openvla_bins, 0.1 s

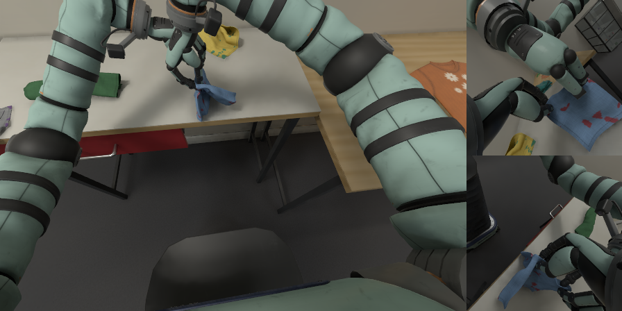R -81 -166 392, 35 36 86, -93 26 27, 0, tips 14 36 103, 18 47 105, 4 47 105. L -90 -227 421, 35 36 86, -93 26 27, 0, tips 16 -38 102, 16 -50 105, 5 -47 104. Base. Head -8 50. Camera 1245, 3 -44 -90

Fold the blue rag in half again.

122 129 128 127 129 127 0 128 128 128 128 128 128 128 128 128 121 129 128 129 129 127 0 128 128 128 128 128 128 128 128 128 128 128 128 128 128
